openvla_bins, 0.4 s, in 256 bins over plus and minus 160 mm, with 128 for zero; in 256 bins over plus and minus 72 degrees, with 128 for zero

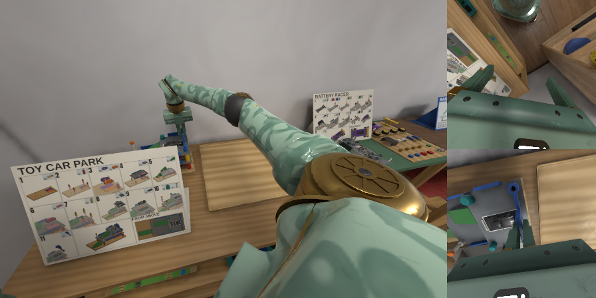R -186 -66 679, 2 77 64, 96 -20 21, 7. L -320 234 156, 1 78 62, -58 51 -63, 110. Base. Head -54 39. Camera 543, 0 -78 -62

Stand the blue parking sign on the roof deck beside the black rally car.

129 131 131 128 128 128 0 128 128 128 128 128 128 255 128 128 128 128 128
